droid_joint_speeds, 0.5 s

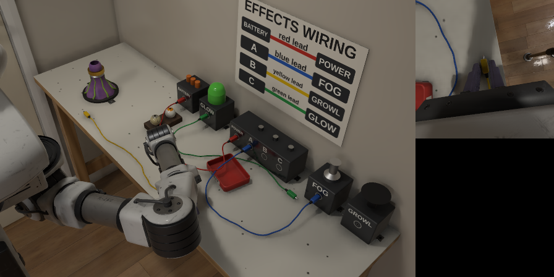R joints 74 106 -97 141 -98 101 156, 545 -138 25, 0 -50 -86, -100 0 0, 20. Torso joints 505. Base. Camera 130 -705 923, 48 57 -67, 76 -65 -1

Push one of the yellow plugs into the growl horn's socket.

[-0.01, -0.02, -0.04, -0.01, -0.02, -0.02, 0.01, 1.00, 0.000, 0.000, 0.000, 0.000]
